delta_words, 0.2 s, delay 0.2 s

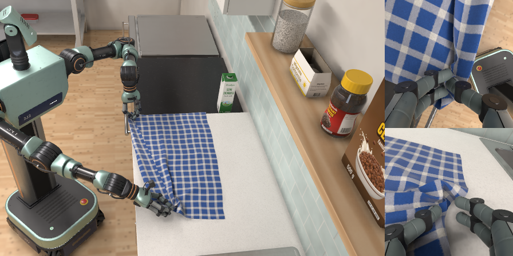R 17 1261 885, 88 48 -5, 9 -28 -96, 17, tips 0 -18 145, 12 16 146, -12 17 146. L -185 1258 1409, 7 99 -13, -88 0 -48, 0, tips 0 4 145, 12 -4 147, -12 -7 145. Camera 2194, 6 68 73, 100 -9 0

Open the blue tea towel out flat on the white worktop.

R right 1 down 2 away 1 tipaway 4 open 20t500487500i500508500m500507500 L left 4 away 2 tipaway 1 cw 3 open 1t500501498i500498497
